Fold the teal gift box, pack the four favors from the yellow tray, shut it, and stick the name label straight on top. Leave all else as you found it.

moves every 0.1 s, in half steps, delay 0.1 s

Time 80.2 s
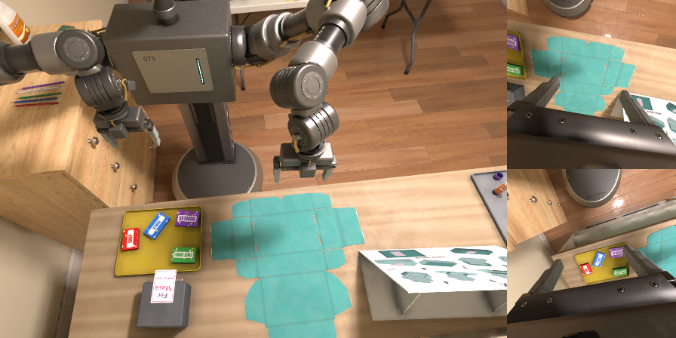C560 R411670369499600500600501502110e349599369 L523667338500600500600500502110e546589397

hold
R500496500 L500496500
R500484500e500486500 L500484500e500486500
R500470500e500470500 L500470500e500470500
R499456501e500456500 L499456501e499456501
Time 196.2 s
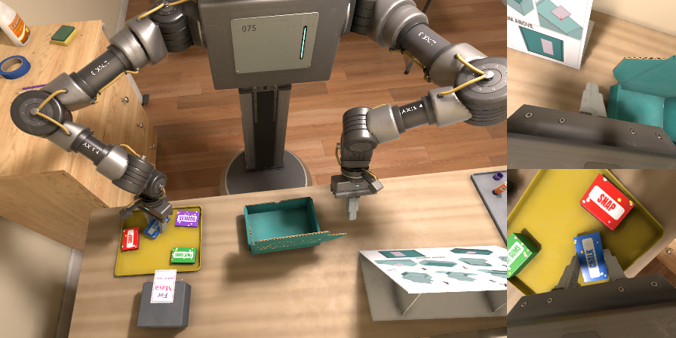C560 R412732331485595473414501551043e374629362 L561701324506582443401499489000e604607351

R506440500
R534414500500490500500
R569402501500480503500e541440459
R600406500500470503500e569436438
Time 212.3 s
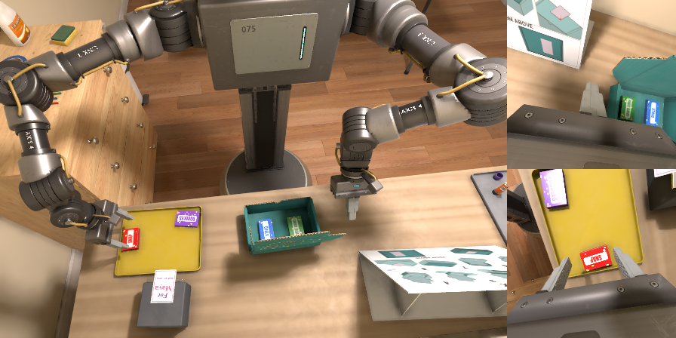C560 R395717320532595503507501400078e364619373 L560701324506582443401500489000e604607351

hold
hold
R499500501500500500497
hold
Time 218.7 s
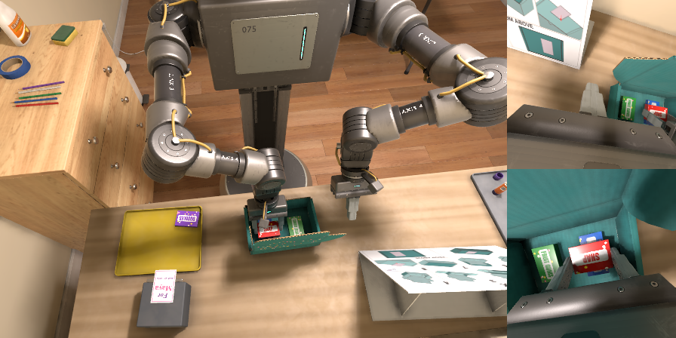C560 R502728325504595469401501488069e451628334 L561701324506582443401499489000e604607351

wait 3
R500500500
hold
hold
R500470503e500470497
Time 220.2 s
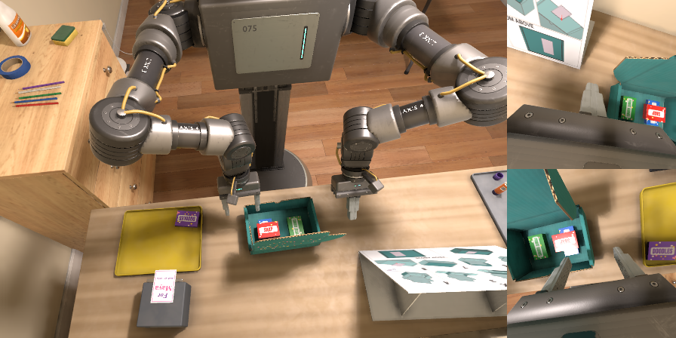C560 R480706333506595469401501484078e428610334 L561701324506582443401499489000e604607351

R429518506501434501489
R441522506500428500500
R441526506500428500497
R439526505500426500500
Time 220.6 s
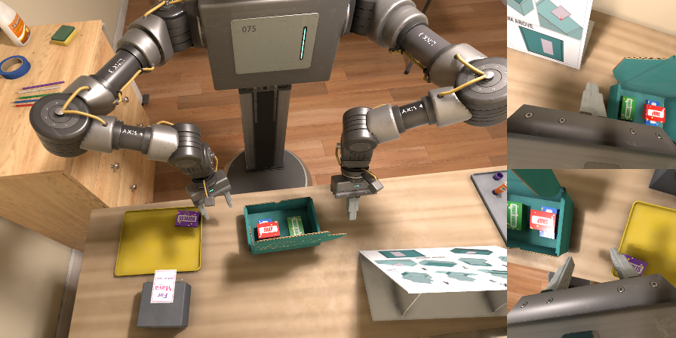C560 R464709333517595474417501445067e398615344 L561701324506582443401499489000e604607351

R442522505500426500497
R443520506499426499500e428510556
R445520508500428500497
R451518508500436500500
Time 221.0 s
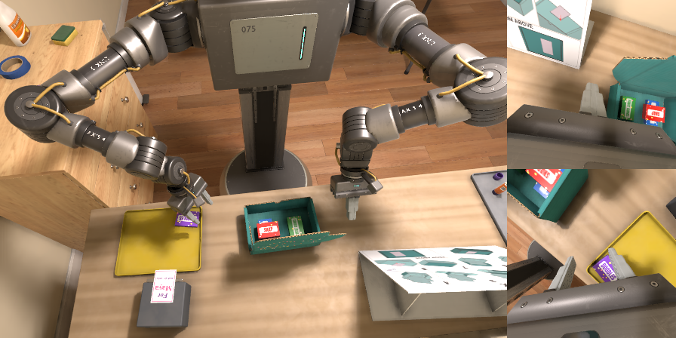C560 R451714335528595487456501410061e379621357 L560701324506582443401500489000e604607351

R456516508501446499500
R470510505500464500500
R484504502500482500500
hold
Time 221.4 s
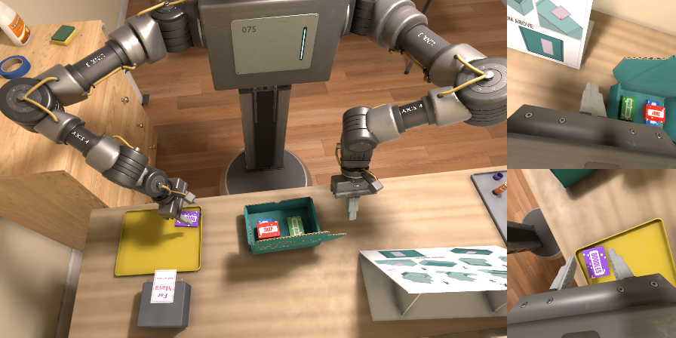C560 R442717336531595498492501400058e373621362 L561701324506582443401500489000e604607351

hold
hold
hold
hold
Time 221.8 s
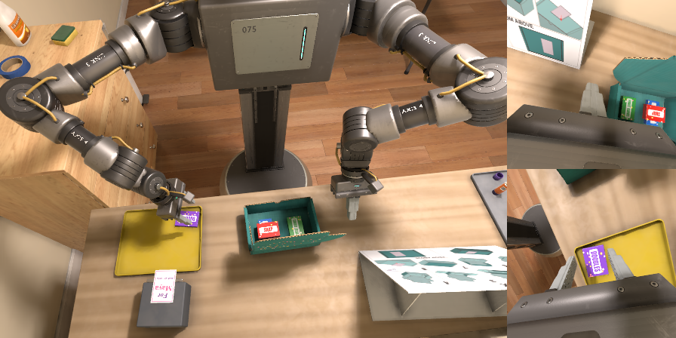C560 R442717336531595499495501400058e373621362 L561701324506582443401499489000e604607351

R493514501500500500481
R486526500500502500460
R482532502
R480532503500502500460
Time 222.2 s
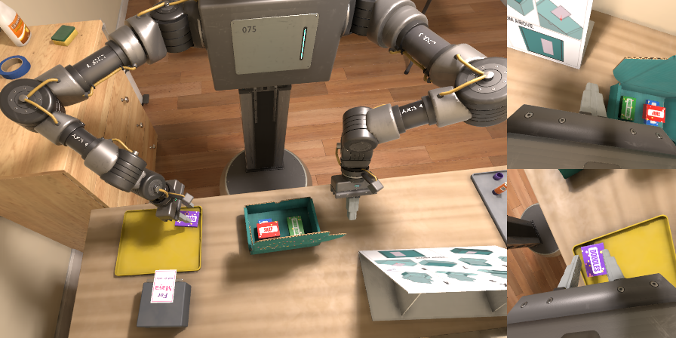C560 R440721336531595499494501400033e372623363 L561701324506582443401499489000e604607351

R482532502
R483530500499502501500
R487524499
R494518500
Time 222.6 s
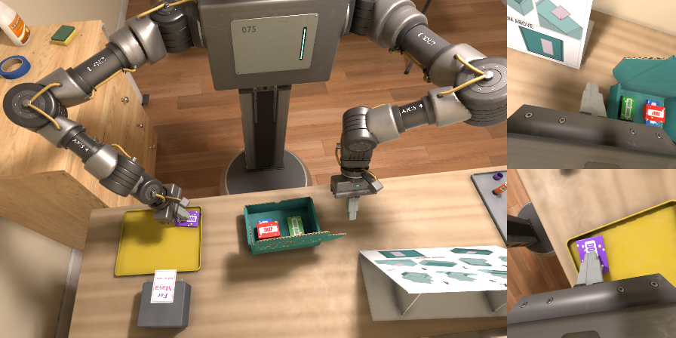C560 R436727336531595498493501400000e371626364 L561701324506582443401499489000e604607351

R499514499
R500512497
R501506493
R501506484
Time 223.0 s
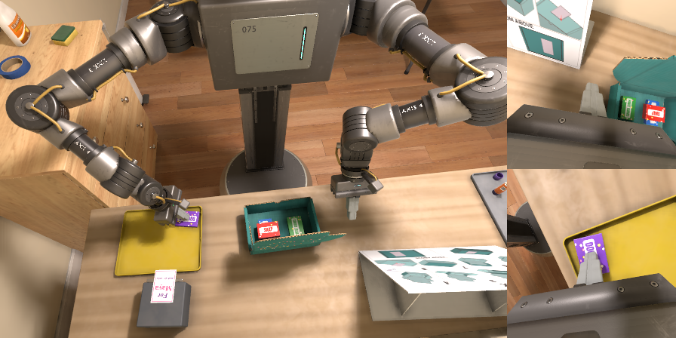C560 R436729336531595498493501400000e371628364 L561701324506582443401499489000e604607351

R501506479
R501504479500500500522
R500490486e504490496
R499474493500500500540e497478500
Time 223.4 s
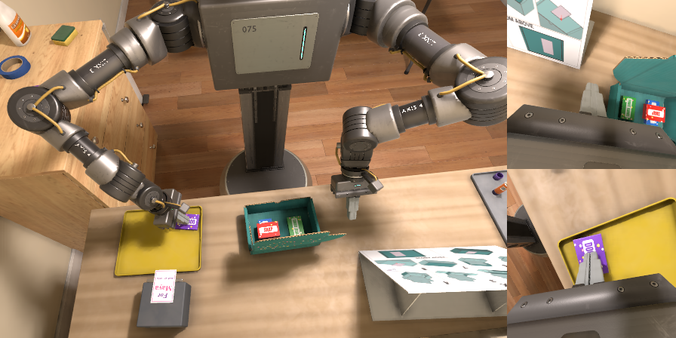C560 R436729333531595499493501400008e372628363 L561701324506582443401499489000e604607351

R501460499499500499529 Le493494499
R501456504500500500534
R501456501
R500468503
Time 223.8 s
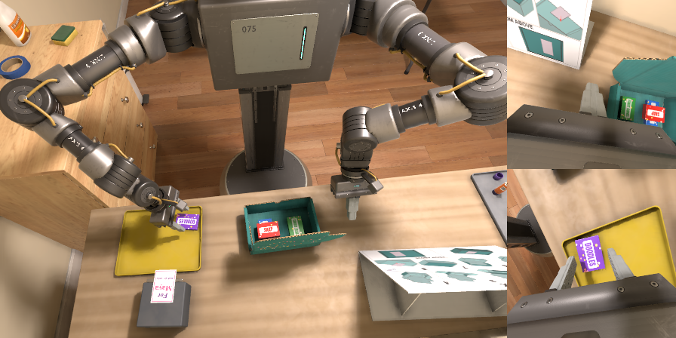C560 R436721332531595498493500400064e372623363 L561701324506582443401499489000e604606351

R499478499
R500488500
hold
hold
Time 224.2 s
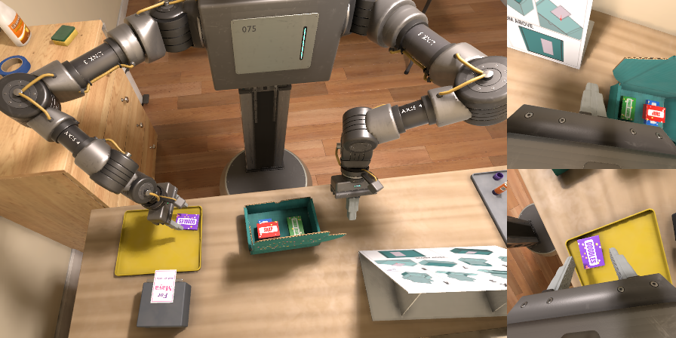C560 R436717332531595498493501400064e371620364 L561701324506582443401499489000e604606351

hold
hold
R504524501
R510546504
R510554504
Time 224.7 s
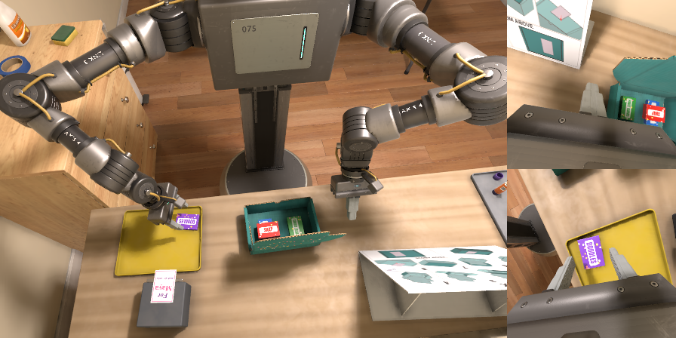C560 R436719333531595498493501400064e371621364 L561701324506582443401499489000e604606351

R507546501
R504540501
R501534501499500499500
R501520501
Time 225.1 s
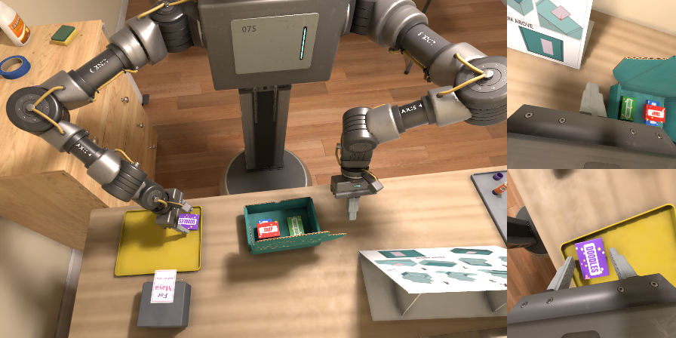C560 R438729333531595499493501400064e374627362 L561701324506582443401499489000e604606351

hold
R500500500
R500498500500500500479
hold
hold
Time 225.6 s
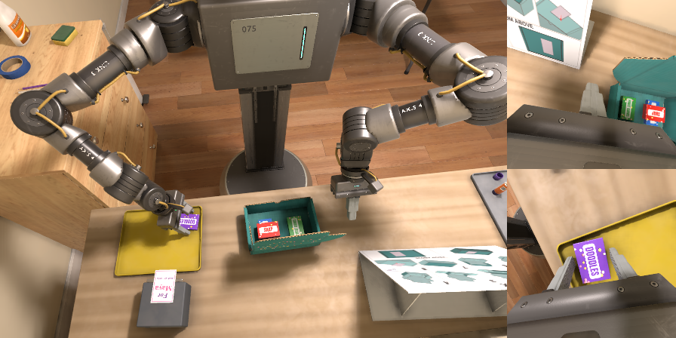C560 R438732333531595498493500400064e374629362 L561701324506582443401499489000e604606351

R500500500
hold
hold
hold
R500500500500500500490
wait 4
R499472501
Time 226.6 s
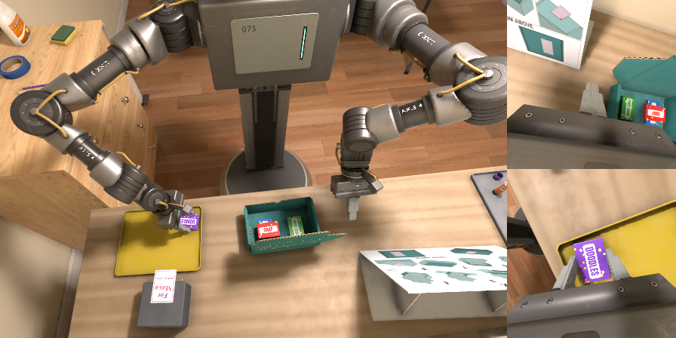C560 R438732333531595498493500400051e374629362 L561701324506582443401499489000e604606351

R506444503500502500500
R540424500500514500500
R579422499501530501500
R614430495501542501500e567466437 Le500500500
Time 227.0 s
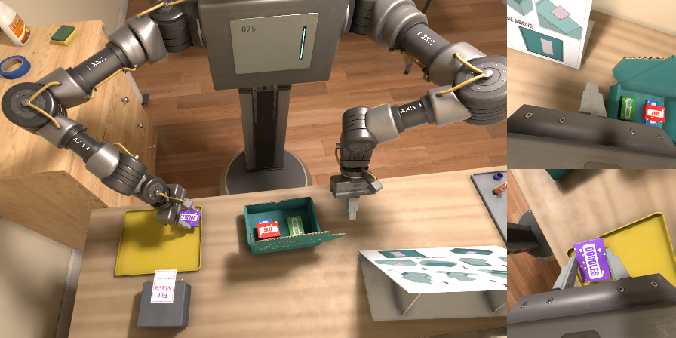C560 R443720333532595496486500401051e373624362 L560701324506582443401500489000e604606351

R629444492500548500500e594468424
R610462493500556500500
R583472495501562499500
R548482497501566499500
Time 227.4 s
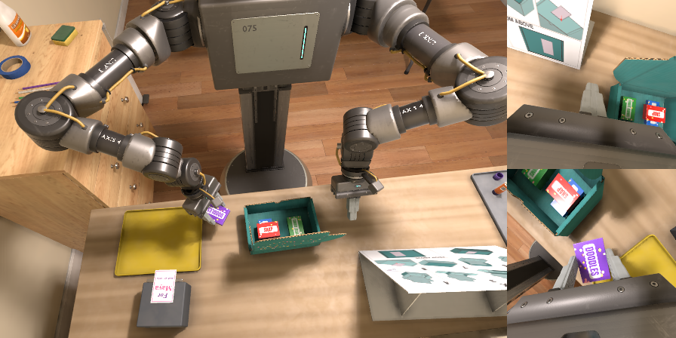C560 R466710332527595486452501413051e390618348 L561701324506582443401499489000e604606351

R527488495499568499500
R516492496499570501500e573480468
R516494496500570500500e582478468
R517494497500570500500e583476472
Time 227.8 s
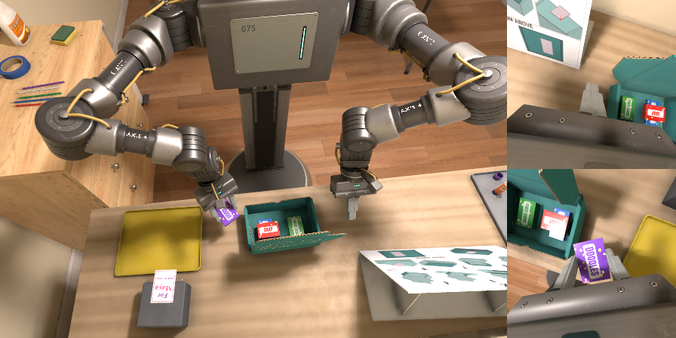C560 R472707331518595474416501445051e404615341 L560701324506582443401500489000e604606351

R524494498500568500500
R551500502500552500500
R585502505500532500500
R617506509500516500500
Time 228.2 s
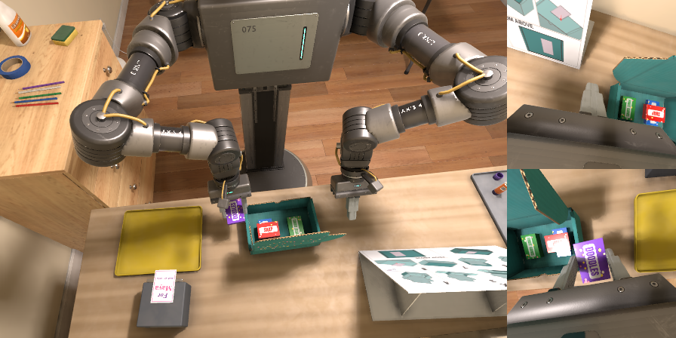C560 R480707331507595469401501483051e423612335 L561701324506582443401500489000e604606351

R637508511e656492498
R644508513e659482512
R637506508e639492521
R615514497
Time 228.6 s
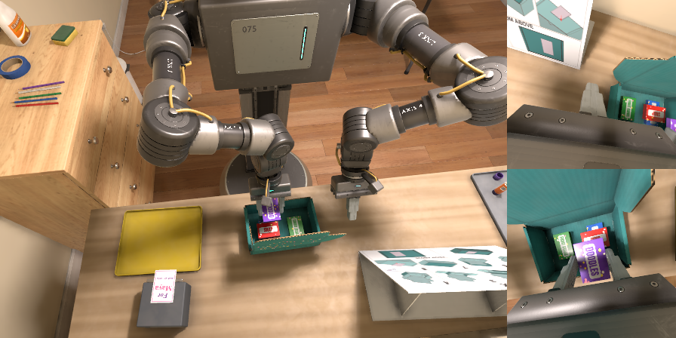C560 R508709333505595469401501488051e454610334 L561701324506582443401499489000e604606351

R588524485
R549530473e533540507
R522530469e508540500
R505522477e500526497
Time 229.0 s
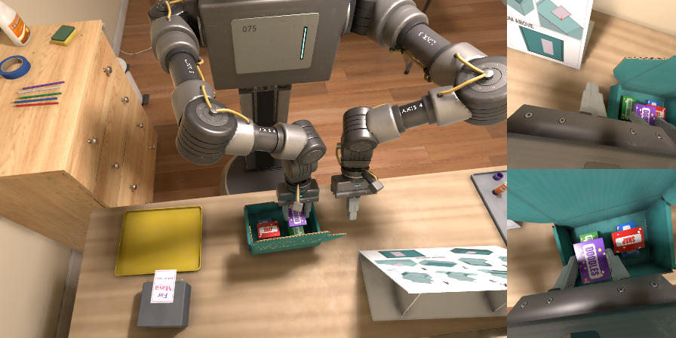C560 R524714329505595469401501488051e471615338 L561701324506582443401499489000e604606351

R500512489
R500504497
hold
hold
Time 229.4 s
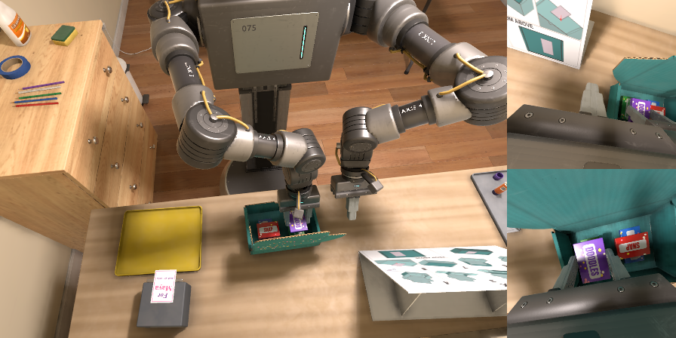C560 R524716327505595469401501488051e470619337 L561701324506582443401499489000e604606351

hold
R499520496501500501500
R501540493
R503548494
R501540496
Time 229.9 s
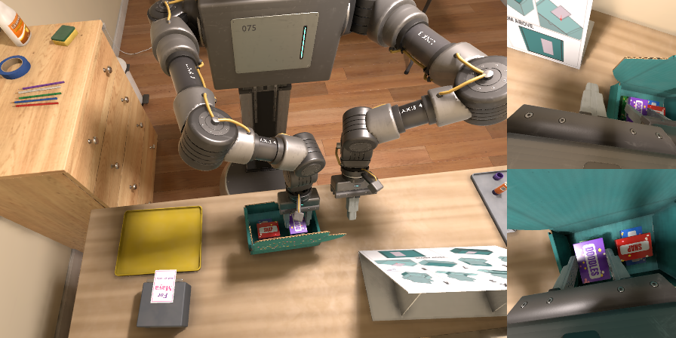C560 R524720326504595470401501488051e471622338 L561701324506582443401499489000e604606351

R500532500
R499524501500500500514
R499514501500500500510
hold
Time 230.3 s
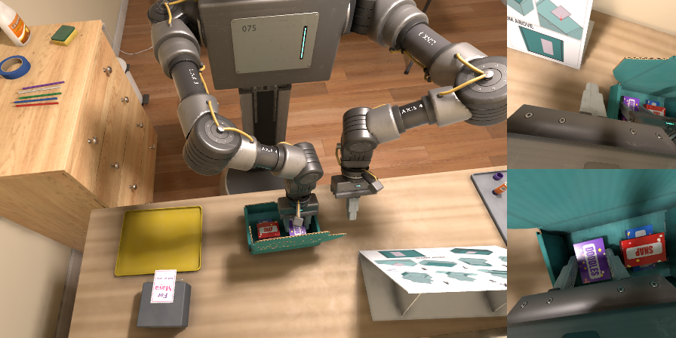C560 R525727326504595470401501488051e472628338 L561701324506582443401499489000e604606351

R500504500
hold
hold
hold
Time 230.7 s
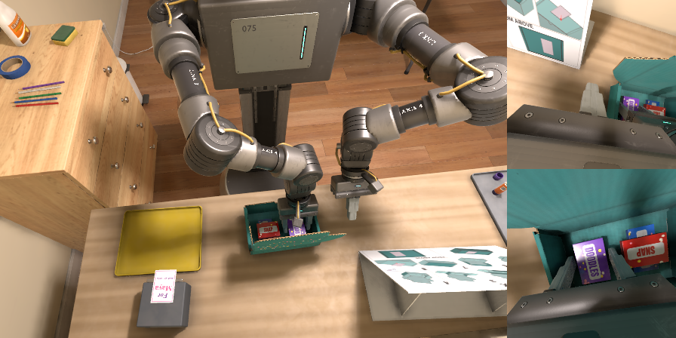C560 R525728325504595469401501488061e472628338 L561701324506582443401499489000e604606351

R499468504 L501498482
R496434510500500500503 L504498462499498499500
R475408529497500500500 L504498448
R445404544494500500481e462416491 L502498443
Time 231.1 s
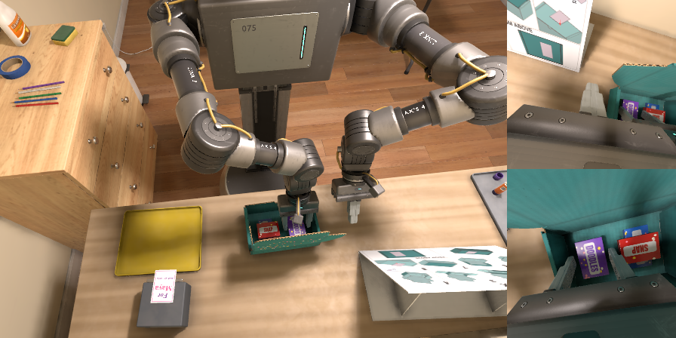C560 R524721326505595469401501488061e471624338 L561701320507582443401500488000e605607351

R401432527484500499500e443418489 L494496452
R368468500475500497463e432440489 L487494465
R356490487472500497500e429470489 L487496482
R364498487473500496488e433492491
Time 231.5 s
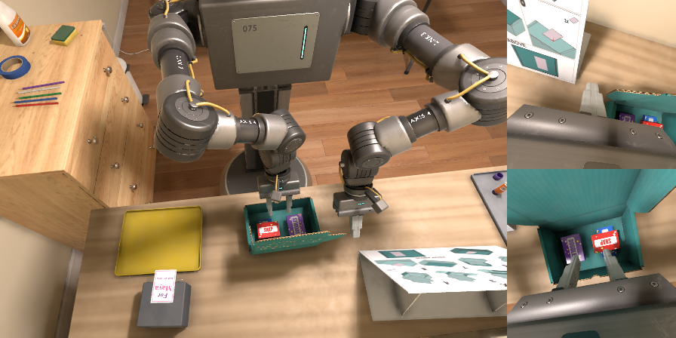C560 R507707331506591459401501487036e460608336 L560700311507582443401500488000e606608351

R409510487480500497500e452514492
R457524486
R486524489496502501500
R496514493 L501500499
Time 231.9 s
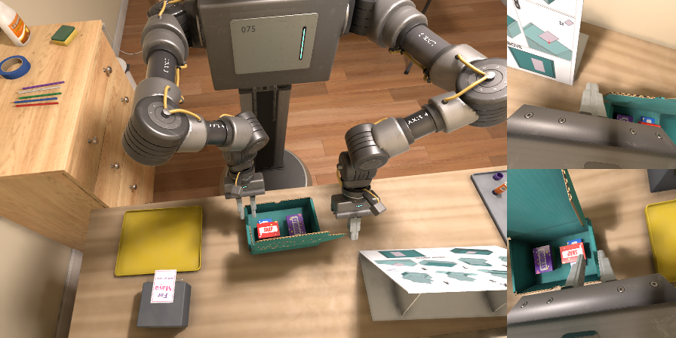C560 R487709329508584447401501487024e449610334 L559700310507582443401500488000e605608351

hold
hold
R499500501
hold
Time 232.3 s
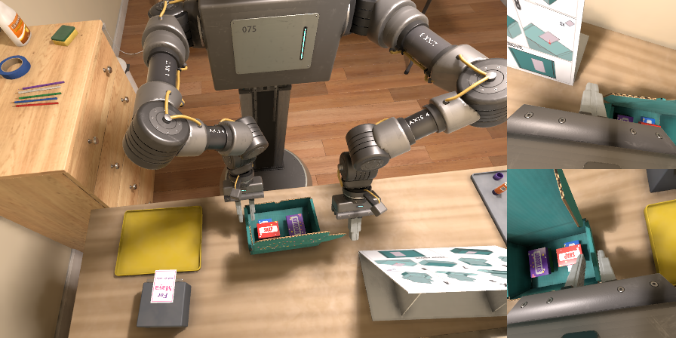C560 R486711328507584446401501488024e449612334 L560700309507582443401500488000e605608351

hold
hold
R501516496
R504530493500498500500
R503542494
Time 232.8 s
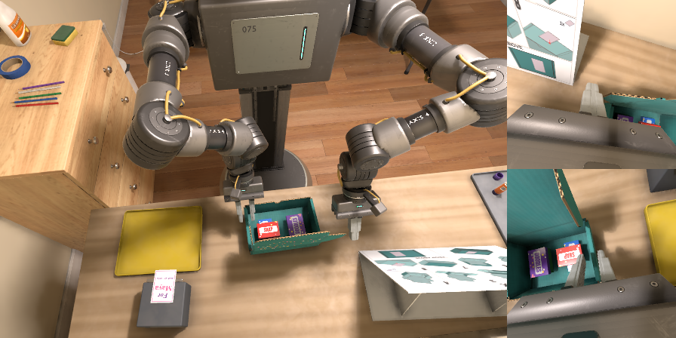C560 R486712327507584446401501488024e448613333 L560700309507582443401500488000e605608351

R501544496
R499544499
R499538499e483544497
R500522500e484532499
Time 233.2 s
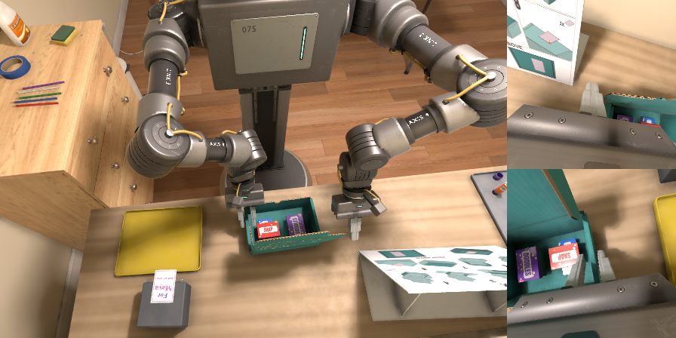C560 R487721326507584446401500487024e447622333 L560700309507582443401500488000e605608351

R500508500e493512499
hold
R500500500500500500476
hold
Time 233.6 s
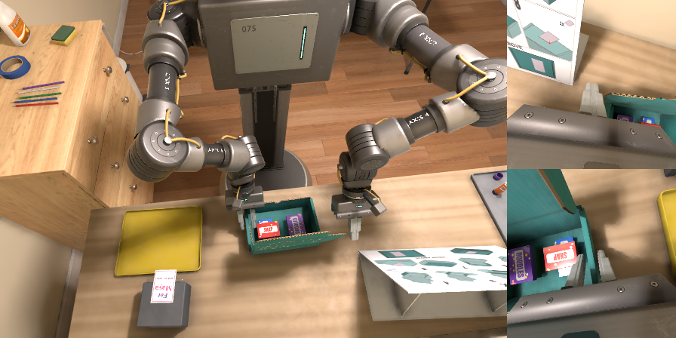C560 R487724326508584446401501487024e445626333 L559700309507582443401500488000e605608351

hold
hold
hold
hold
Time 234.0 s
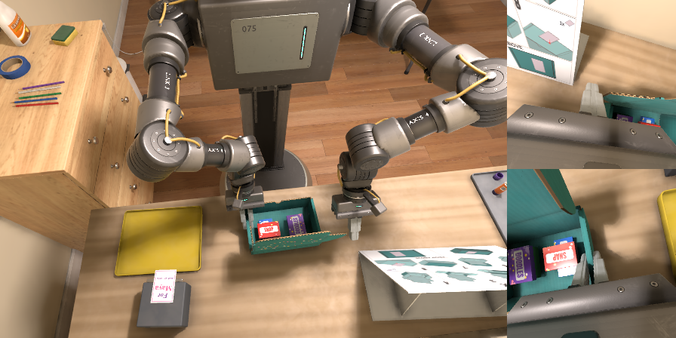C560 R487724326508584446401501487009e445626333 L560700309507582443401500488000e605608351

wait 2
L497500500
L486500500
L473500502
L469500514
L472500529
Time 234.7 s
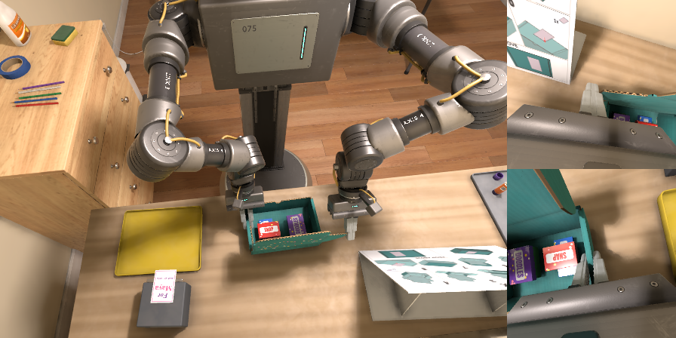C560 R487724326508584446401501487009e445626333 L556700310507582443401500488000e603608350

L465500541
L454504544
L438504535e425496482
L428506516e411484485
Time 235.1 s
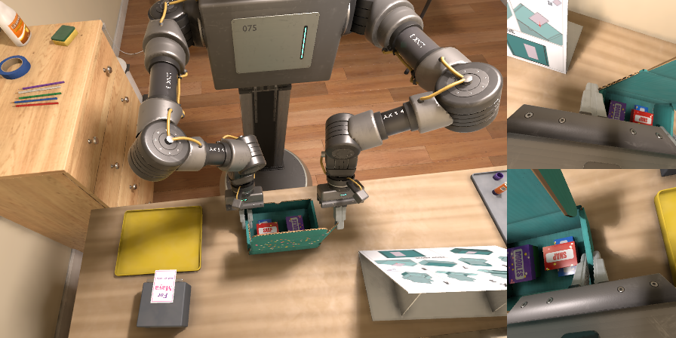C560 R486724326506584446401500489009e445626333 L550700318507581442401500487000e594607348

L428504494e412480490
L435504478e431490494
L449506467e456502496
L460514461e473518496
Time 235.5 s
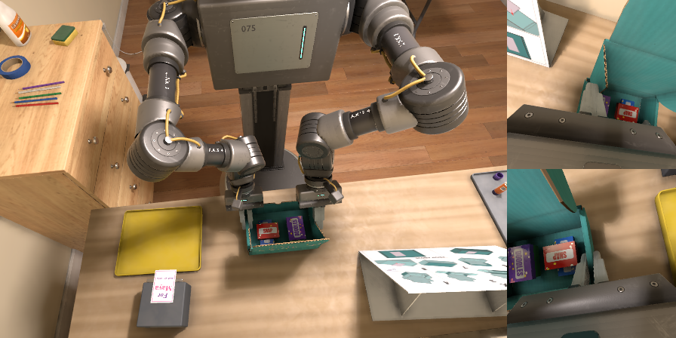C560 R486724326507584446401500489009e445625333 L535701317507582443401500488000e577604345

L470516459e490528496
L476516465e493528496
L484510479e494518497
hold
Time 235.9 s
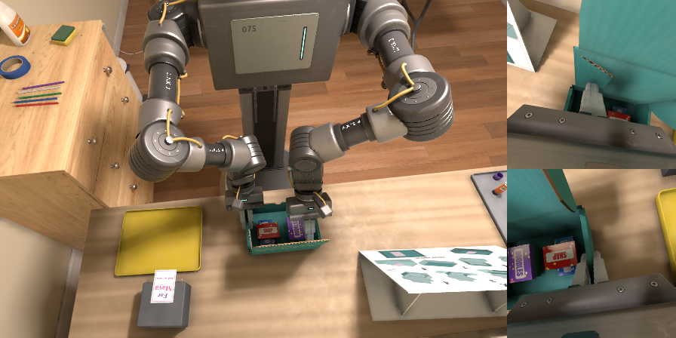C560 R486724326506584446401500489009e446625333 L530703309507582443401500487000e573609345

hold
L499500499
hold
L499500499499500501500
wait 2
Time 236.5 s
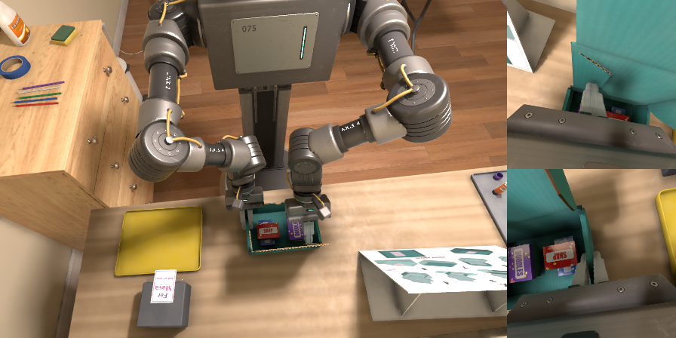C560 R486724326506584446401500489009e446626333 L529704309507582443401500488000e573610344

L496494521
L492488543
L489480560e470470505
R500500503500498500517 L491476567500498503515e458450509
